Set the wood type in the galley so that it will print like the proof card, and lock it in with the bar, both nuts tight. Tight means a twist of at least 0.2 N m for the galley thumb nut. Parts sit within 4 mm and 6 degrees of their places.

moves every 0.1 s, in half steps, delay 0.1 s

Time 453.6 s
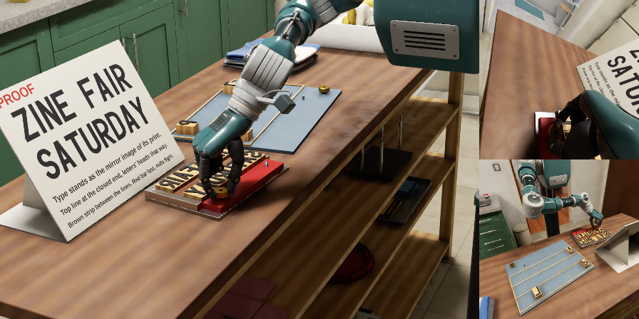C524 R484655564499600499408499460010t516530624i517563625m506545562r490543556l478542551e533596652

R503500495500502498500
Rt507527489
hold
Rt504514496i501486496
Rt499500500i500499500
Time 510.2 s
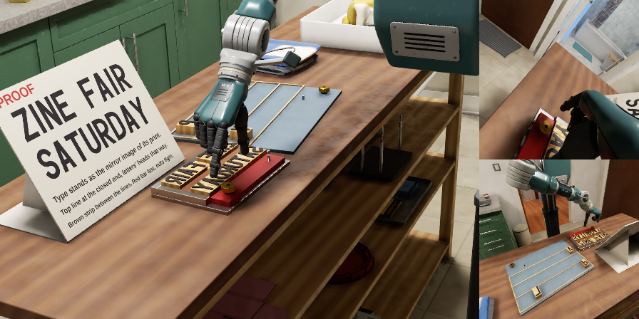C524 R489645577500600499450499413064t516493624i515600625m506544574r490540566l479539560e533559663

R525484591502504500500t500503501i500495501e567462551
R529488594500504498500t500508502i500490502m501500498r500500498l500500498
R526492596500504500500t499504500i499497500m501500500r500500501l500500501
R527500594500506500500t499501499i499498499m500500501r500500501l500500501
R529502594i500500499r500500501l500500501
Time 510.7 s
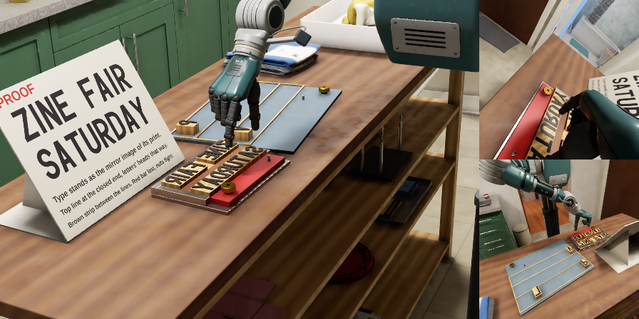C524 R495642602499600499447499415054t515499625i515593626m506544574r490540566l479539560e552553676

R533502593500504498500t500501499i500497499
R533502593500504498500t500503500i500496500
R535502594502506498500t500506500i500495500e596514527
R535500594i500496500
R538498590502504500500t500506500i500495500
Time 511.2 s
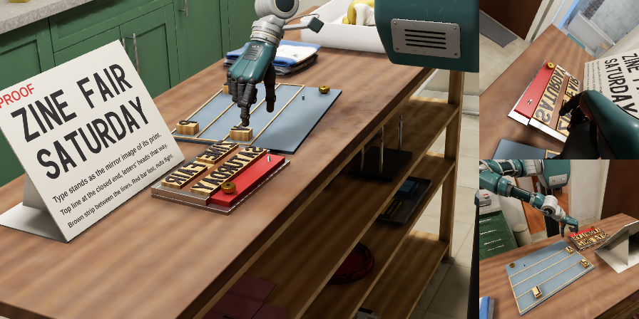C524 R503643626500600500443500418047t515503625i515587625m506544574r490540566l479539560e576557684

R538496588500504500500i500496500e588512509
R540498589500506500500t500506500i500494500
R540498589500506498500t500504500
R540500589t500505500i500495500
R541500587502504498500t500499500i500499500
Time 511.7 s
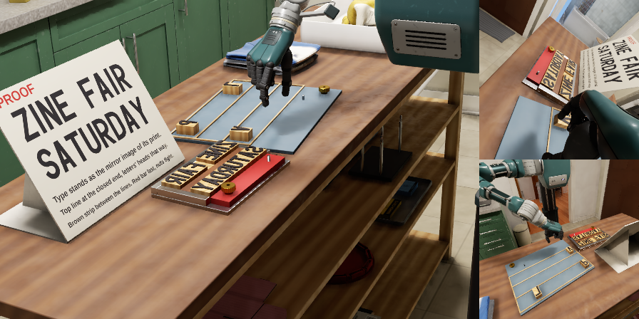C524 R513642649500600499440499420036t515510625i515579625m506544574r490540566l479539560e597560685

R541500585502506500500t500503500i500495500m500500499r500500499l500500499e557502494
R543500583t500501500i500498500m500499500r500501500l500500499
R543498585500504500500t500504500i500496500r500501500l501500500
R547500586500504498500t500504500i500498500r500500501l500500501
R551500587500506500500t500505500
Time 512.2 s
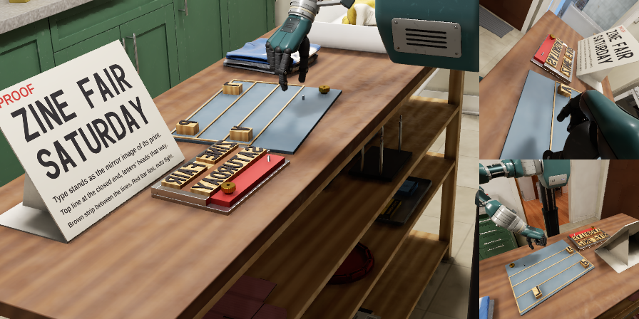C524 R524643672500600499436499423030t515514625i515575625m506543574r490541566l479539560e610561683

R552504583500506500500t500505500m500501500
R553508577t500502500i500497500r500500499
R549512574502504498500t501507499i501492499m500500498r500500498l500500498
R548516572502504498500t500502500i500499500m501500500r500500499l500500499
R544518563i500503500m500500501r500500501
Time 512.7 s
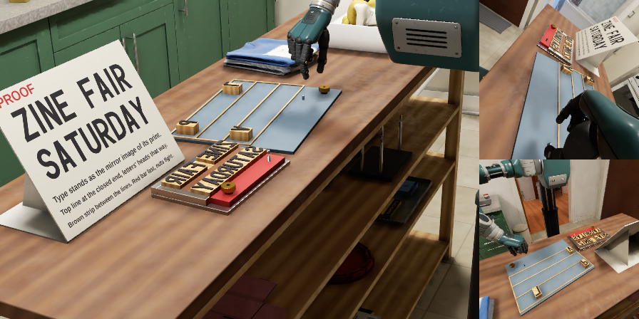C524 R536645692500600500433500425021t515521624i516570625m506543573r490540565l479539559e616562682

R536518551500504500500r500500501l500500501
R525516536t500499500
R518516522
R508518508
R504522501
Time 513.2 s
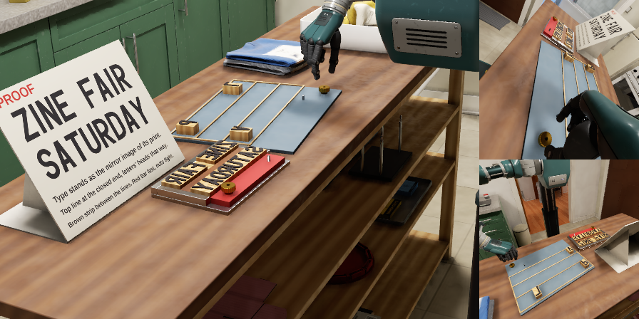C524 R542650701500600499432499427025t515519624i515574625m506543575r490540566l478539560e616563682

R498518498
R498514498e484500507
R498508498
hold
hold
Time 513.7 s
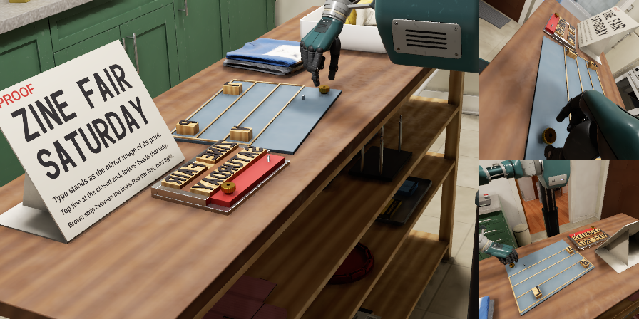C524 R542653701500600499432500427025t515519624i515574625m506543575r490540566l478539560e613563682

hold
R500502498
R500506498
R500512498
R500514498
R500514498
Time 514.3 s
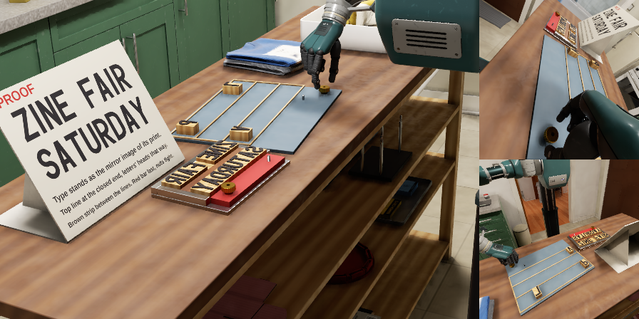C524 R542656702500600499432500427025t515519624i515574625m506543575r490540566l478539560e612564683

R500512498
R501510496
R501506496
hold
hold
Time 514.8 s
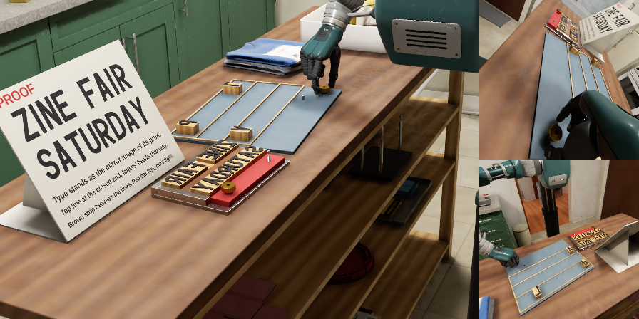C524 R542658702500600499432500427025t515519624i515574625m506543575r490540566l478539560e611565683

Rt500503500i500498500
Rt500506500i500496500
hold
Rt500505500i500496500
Rt500504500i499496500
Rt500504500i499496500
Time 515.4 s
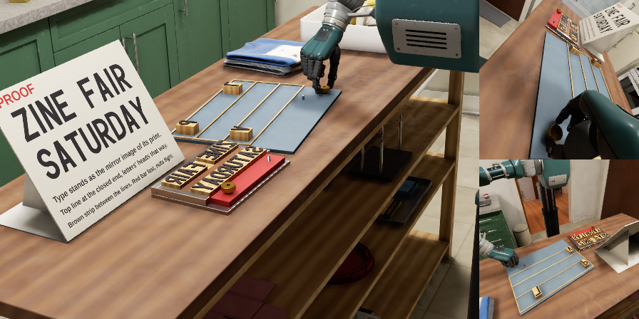C524 R542658702500600499432500427015t515526624i515569625m506543575r490540566l478539560e611565683

Rt500504500i500496500
Rt500505500i500495500
Rt500499500i500495500
Rt500504499i500496499m500500499
R500500498t501511497i502491497m500500497r500500497l501500498
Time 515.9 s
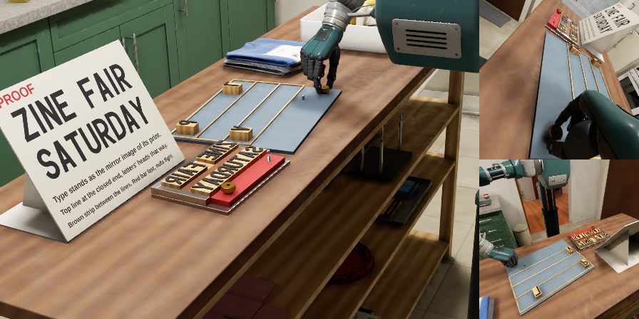C524 R542658702500600499432500427012t515528625i515565626m506543574r490540566l478539560e611565683

Rt502518494i503486495
Rt501518494i502485495m500500497r500500497l501500497
R501498496m500500497r500500497
Rt501516495i502484495m500500497r500500497l501500497
Rm500500497r500500497
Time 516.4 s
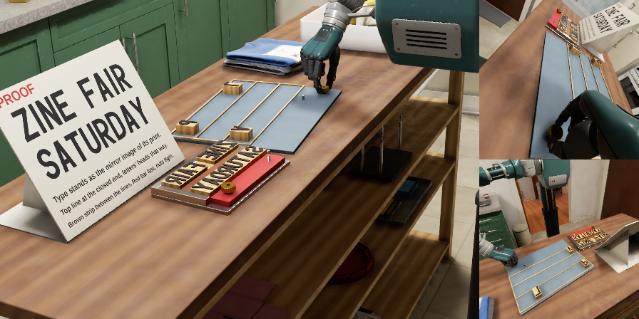C524 R542658702500600499432500427009t515531624i515565625m506544569r490540561l479539556e611565683

Rm500500497r500500497l500500498
Rm500500497l500500498
R501496496m500500497r500501497l500501498
R501494496
R500490498m500501498l500501499
